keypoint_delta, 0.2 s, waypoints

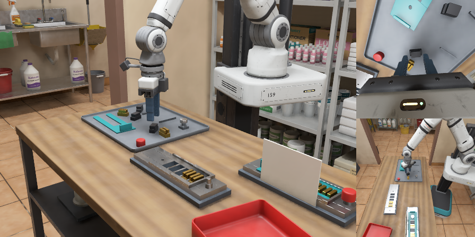R -76 378 1087, 0 100 0, 28 0 96, 37. Base. Camera 1316, 0 34 94, 100 0 0

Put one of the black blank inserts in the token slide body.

R501521499500500500500500500 B500500500
